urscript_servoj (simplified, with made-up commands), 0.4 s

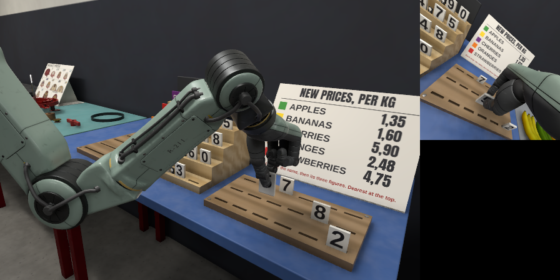R joints 42 27 106 35 -98 -37, 599 -282 120, 15 2 -99, 97 19 15, 0, tips 20 43 148, 23 64 150, 8 53 82, -13 49 72. Torso joints 558. Base. Camera 189 -633 369, 56 77 -31, 81 -58 2
servoj([0.7282, 0.4630, 1.8478, 0.6101, -1.7160, -0.6414])
rq_move(255)
set_thumb([0.020, 0.043, 0.148])
set_index([0.023, 0.064, 0.150])
set_middle([0.008, 0.053, 0.082])
set_ring([-0.013, 0.049, 0.072])
set_torso([0.558])
set_base([0.000, 0.000, 0.0000])

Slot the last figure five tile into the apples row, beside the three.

servoj([0.5930, 0.3377, 2.0873, 0.5274, -1.7776, -0.4839])
set_thumb([0.020, 0.047, 0.148])
set_index([0.023, 0.060, 0.149])
set_ring([-0.013, 0.049, 0.073])
set_base([0.000, 0.000, -0.0001])
